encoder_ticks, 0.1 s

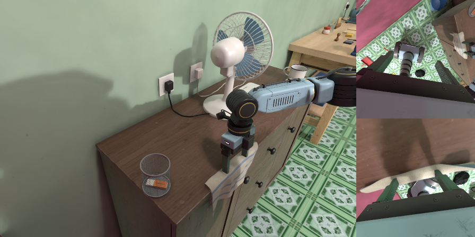R joints 54 67 -61 82 82 -87 60, 428 -475 815, -8 7 -99, -74 -68 1, 95. L joints 133 1 -105 66 -46 97 -118, 421 -31 1201, 0 0 -100, 0 -100 0, 110. Torso joints 242. Camera 626 23 1337, -1 -81 -58, -100 0 2
2662,2808,1352,2981,2983,1059,2725,95,3556,2061,858,2796,1522,3150,703,110,242

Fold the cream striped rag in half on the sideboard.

2649,2827,1354,2991,2991,1069,2718,108,3556,2060,858,2795,1522,3150,702,110,242
